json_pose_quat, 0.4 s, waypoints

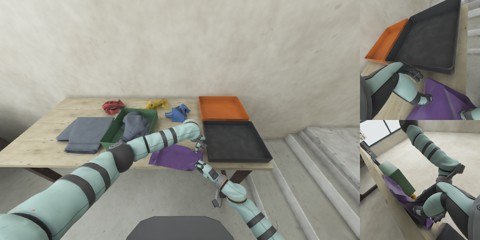R 387 -87 829, 56 51 -65, 48 43 76, 1, tips 13 32 103, 18 44 104, 3 47 104. L 481 -109 844, -25 4 -97, -76 61 22, 44, tips 12 -11 104, 18 -67 106, 4 -68 105. Base. Head 0 40. Camera 115 -1 1428, 71 0 -70, 0 -100 0
{"right": {"position": [0.387, -0.087, 0.829], "rotation": [0.169, 0.369, 0.829, 0.385], "gripper": 0.001, "thumb": [0.013, 0.032, 0.103], "index": [0.018, 0.044, 0.104], "middle": [0.003, 0.047, 0.104]}, "left": {"position": [0.481, -0.109, 0.844], "rotation": [0.107, 0.436, -0.891, -0.073], "gripper": 0.044, "thumb": [0.012, -0.011, 0.104], "index": [0.018, -0.067, 0.106], "middle": [0.004, -0.068, 0.105]}, "base": [0.000, 0.000, 0.000], "head": [0.000, 0.699]}

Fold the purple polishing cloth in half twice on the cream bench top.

{"right": {"position": [0.386, -0.087, 0.830], "gripper": 0.000, "thumb": [0.014, 0.038, 0.101], "index": [0.017, 0.041, 0.103], "middle": [0.003, 0.047, 0.103]}, "left": {"position": [0.480, -0.109, 0.827], "rotation": [0.108, 0.437, -0.891, -0.066], "thumb": [0.013, -0.011, 0.104], "index": [0.018, -0.068, 0.106]}}
